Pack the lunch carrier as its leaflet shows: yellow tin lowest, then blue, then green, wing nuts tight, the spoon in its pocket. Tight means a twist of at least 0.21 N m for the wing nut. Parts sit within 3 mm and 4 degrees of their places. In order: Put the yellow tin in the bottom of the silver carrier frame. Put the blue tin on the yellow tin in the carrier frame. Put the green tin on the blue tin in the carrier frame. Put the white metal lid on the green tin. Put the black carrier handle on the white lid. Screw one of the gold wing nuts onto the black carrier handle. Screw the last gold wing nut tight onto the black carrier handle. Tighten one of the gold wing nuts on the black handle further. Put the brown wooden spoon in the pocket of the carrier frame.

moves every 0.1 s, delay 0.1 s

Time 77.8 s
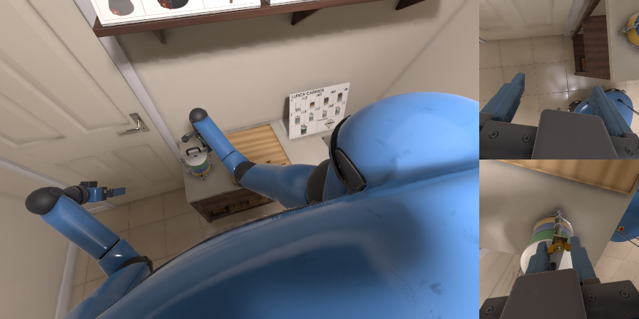C560 R458687372500600500550500413032e508636310 L367668306499590543600500502094e424648235

R501500500500553500500
R501500500500553500500
R501500500500553500500
R500500499500550500515
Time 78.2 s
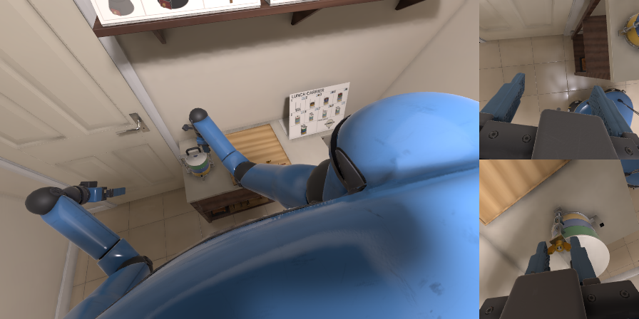C560 R458687372500600500472500404032e508637310 L367668306499590543600500502094e424648235

R500500500500531500508
hold
R501500500500502500500
hold
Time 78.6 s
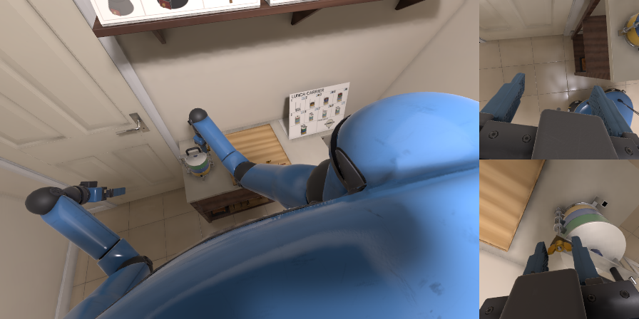C560 R458687372500600500447500415040e508637310 L367668306499590543600500502094e424648235

hold
R500499500500496500500
R500499500500478500500
R500499500500458500500
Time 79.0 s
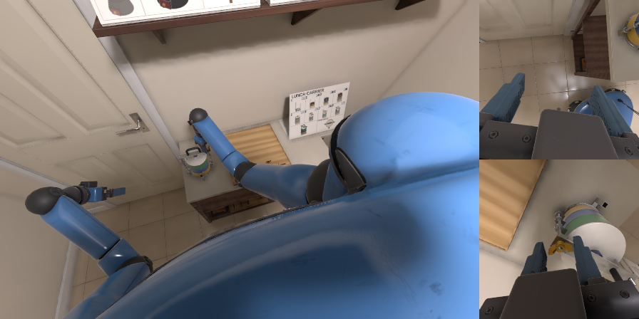C560 R458687372500600500459500409040e508637310 L367668306499590543600500502094e424648235

R500500500500450500500
R500500500500449500500
R500500500500448500500
R500499500500448500500
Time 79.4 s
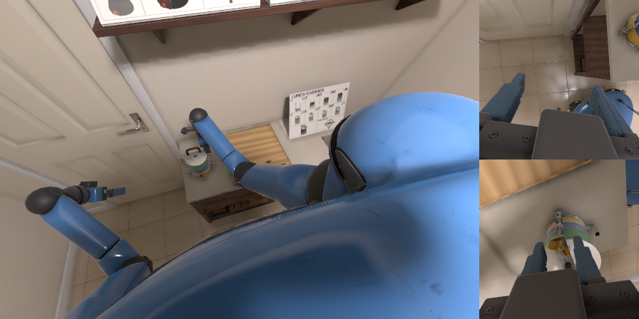C560 R458687372500600500544500410040e508636310 L367668306499590543600500502094e424648235

R500499500500448500500
R500500500500449500500
R500500500500449500500
R500500500500448500500
